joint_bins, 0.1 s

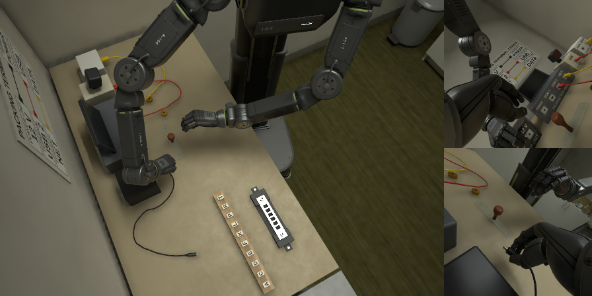R joints 35 56 -70 55 -73 81 45, 334 -434 67, -10 -6 -99, -53 85 0, 6, tips 12 30 105, 20 49 104, 7 49 105, -8 36 47, -18 35 43. L joints 38 -13 -112 61 -133 -20 168, 219 -334 144, 5 -74 -67, 20 67 -72, 9, tips 13 -28 105, 18 -50 106, 3 -50 106, -10 -51 102, -23 -52 92. Torso joints 869. Base. Camera 806 -312 1198, -41 7 -91, 16 99 1

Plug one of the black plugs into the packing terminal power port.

129 128 125 128 129 127 128 0 128 128 128 128 128 128 128 128 128 128 128 128 128 128 128 128 128 128 128 128 128 128 29 128 128 128 128 128 128 128 128 128 128 128 128 128 128 128 128 128 128 128
